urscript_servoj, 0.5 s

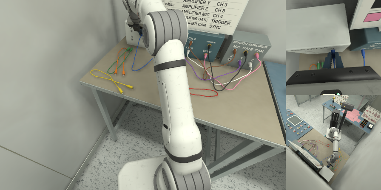R joints -6 36 63 -22 57 46, 793 1 107, 44 -27 -86, -53 -85 -1, 11. Torso joints 307. Base. Head -10 49. Camera 0 137 475, 64 -11 -76, -17 -98 0
servoj([-0.0963, 0.6264, 1.1035, -0.3796, 0.9941, 0.7990])
rq_move(230)
set_torso([0.307])
set_base([0.000, 0.000, 0.0000])
set_head([-0.1749, 0.8594])

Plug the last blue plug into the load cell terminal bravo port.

servoj([-0.0948, 0.6287, 1.1008, -0.3752, 1.0014, 0.7933])
rq_move(204)
set_base([0.000, 0.000, -0.0001])
